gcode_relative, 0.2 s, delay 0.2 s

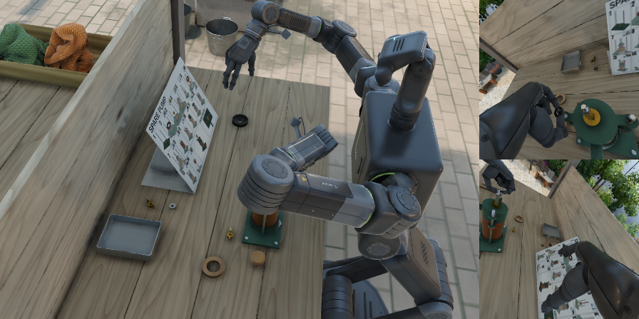R 449 -305 1105, 4 7 -100, 53 85 9, 96, tips 15 -12 123, 24 103 125, 7 106 125, -10 40 66, -21 39 60. L 306 55 999, 5 -12 -99, -87 -49 1, 8, tips 17 -30 106, 18 -61 108, 6 -44 67, -10 -42 59, -22 -40 54. Base. Camera 318 943 2000, 6 -70 -71, -99 -15 6

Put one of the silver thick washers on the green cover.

T2 G91 G1 X0.0 Y-0.3 Z-4.6 A0.0 B0.0 C0.0 S4.3
